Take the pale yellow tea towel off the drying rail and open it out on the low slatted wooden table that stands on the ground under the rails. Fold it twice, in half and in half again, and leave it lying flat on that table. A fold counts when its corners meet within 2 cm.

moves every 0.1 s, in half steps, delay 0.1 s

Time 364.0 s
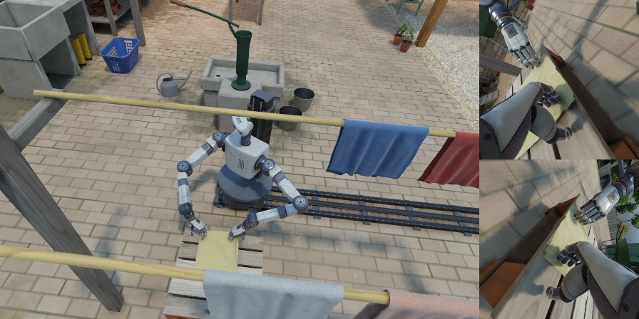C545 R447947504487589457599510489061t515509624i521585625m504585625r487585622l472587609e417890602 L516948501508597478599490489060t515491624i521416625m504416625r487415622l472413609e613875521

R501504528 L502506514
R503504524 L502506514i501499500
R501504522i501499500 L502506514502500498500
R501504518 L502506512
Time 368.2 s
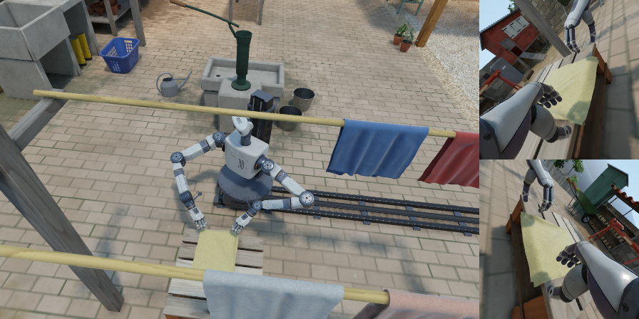C545 R452936518512597478568476430055t515512624i521582626m504582625r487582622l472584609e402886621 L516936512485597481581524554055t515488624i521418625m504418625r487418622l472416609e624874530

R488500510500504500500 L486500500500504500500 B501499508
R486500510500504500500 L484500502500504500500 B501499510
R482500513500506500500 L482500503500504500500 B500499511
R480498517500506500500 L478498505500506500500 B500499513
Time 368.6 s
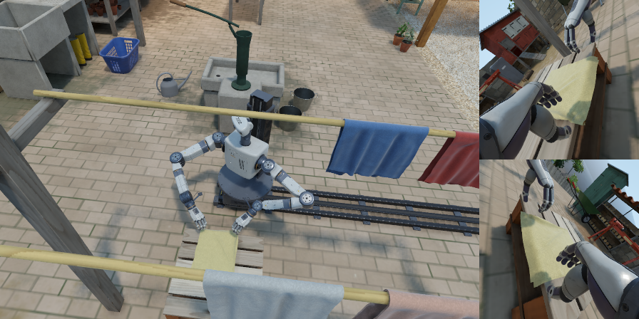C545 R452936518512597478568476430055t515512624i521582626m504582625r487582622l472584609e401886620 L516937511485597481581524554055t515488624i521418625m504418625r487418622l472416609e624875530

R477500519500506500500 L476500503500506500500 B501499515
R475502521500506500500 L472502503500508500500 B501498517
R471500521500508500500 L470500505500508500500 B501498518
R469500523500510500500 L466500505500508500500 B502498519
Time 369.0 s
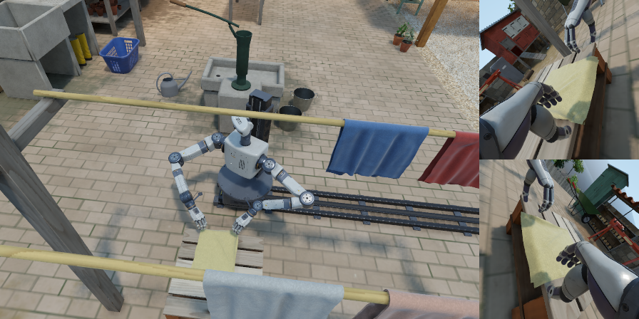C545 R452936518512597478568476431055t515512624i521582626m504582625r487582622l472584609e399885619 L516936511485597480581524554055t515488624i521418625m504418625r487418622l472416609e625877532

R469500525500510500500 L466500505500508500500e471506477 B501498521
R467500527500510500500e481486537 L464500503500510500500 B501497522
R467498527500510500500 L462498503500510500500 B501498523
R463500527500510500500 L460502505500510500500 B501497524
